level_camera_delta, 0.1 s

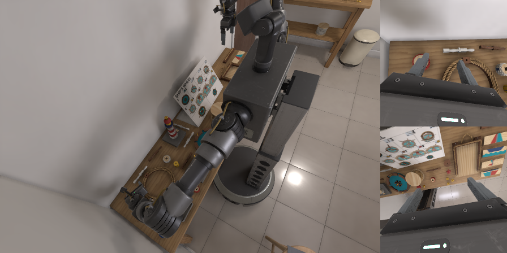R 131 668 1026, 0 100 0, 50 0 87, 110. L -465 1032 262, -48 68 55, 75 -1 66, 69. Base. Camera 1118, -12 84 53, 99 14 0

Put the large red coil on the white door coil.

R500500500 L473515480499483501500 B500500500
